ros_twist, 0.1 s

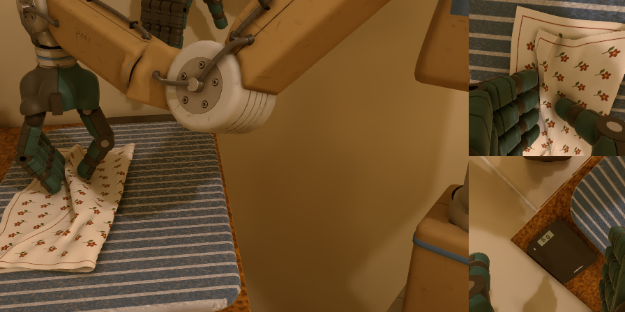R 646 4 266, 0 0 -100, 0 100 0, 156, tips 0 -96 181, 43 93 184, 14 93 184, -14 93 184, -43 93 184. L 590 379 111, 4 4 -100, -63 -77 -6, 21, tips 0 25 180, 43 -23 183, 14 -23 183, -14 -23 183, -43 -23 183. Camera -94 785 515, 56 -69 -46, -78 -62 -1

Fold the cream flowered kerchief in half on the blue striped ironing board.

right_twist: {linear: {x: 0.000, y: 0.000, z: 0.000}, angular: {x: 0.00, y: 0.00, z: 0.00}}
right_gripper: {position: 0.156}
right_thumb: {thumb_x: 0.000, thumb_y: 0.000, thumb_z: 0.000}
right_index: {index_x: 0.000, index_y: 0.000, index_z: 0.000}
right_middle: {middle_x: 0.000, middle_y: 0.000, middle_z: 0.000}
right_ring: {ring_x: 0.000, ring_y: 0.000, ring_z: 0.000}
right_little: {little_x: 0.000, little_y: 0.000, little_z: 0.000}
left_twist: {linear: {x: -0.008, y: -0.008, z: -0.001}, angular: {x: 0.05, y: -0.08, z: 0.00}}
left_gripper: {position: 0.015}
left_thumb: {thumb_x: 0.000, thumb_y: -0.011, thumb_z: -0.001}
left_index: {index_x: 0.000, index_y: 0.017, index_z: 0.000}
left_middle: {middle_x: 0.000, middle_y: 0.017, middle_z: 0.000}
left_ring: {ring_x: 0.000, ring_y: 0.017, ring_z: 0.000}
left_little: {little_x: 0.000, little_y: 0.017, little_z: 0.000}
